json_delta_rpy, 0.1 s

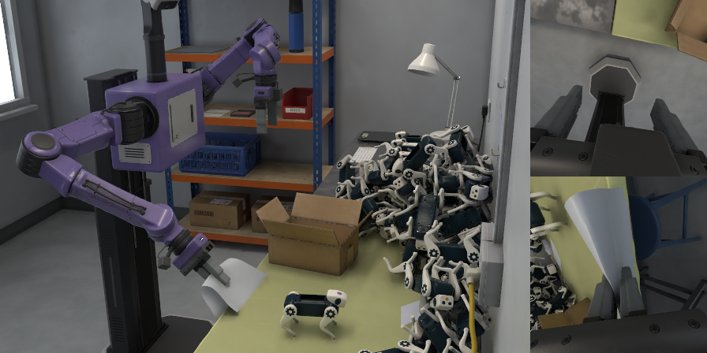R 428 -467 790, 74 0 -68, -68 0 -74, 11. L 398 16 1069, 0 0 -100, 0 -100 0, 94. Camera 985 -1773 1512, -30 90 -31, 95 31 -3

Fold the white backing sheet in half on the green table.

{}
